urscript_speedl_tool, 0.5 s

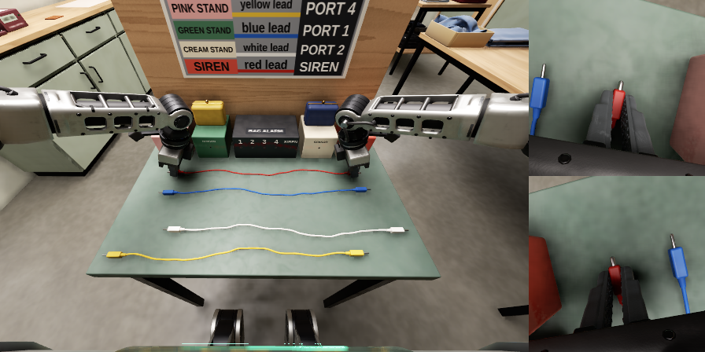R 267 436 380, 34 94 0, -1 0 -100, 11. L -270 436 384, -34 94 1, 1 0 100, 11. Base. Head 0 50. Camera 451, 0 77 64, 100 0 0

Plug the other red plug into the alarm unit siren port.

speedl(in_tool([0.005, 0.003, -0.019, 0.06, 0.00, -0.16]), a=5) # right
rq_move(243) # right
speedl(in_tool([-0.006, -0.004, -0.021, 0.00, 0.00, 0.00]), a=5) # left
rq_move(255) # left
set_base([0.000, 0.000, 0.000])
set_head([0.00, 0.00])
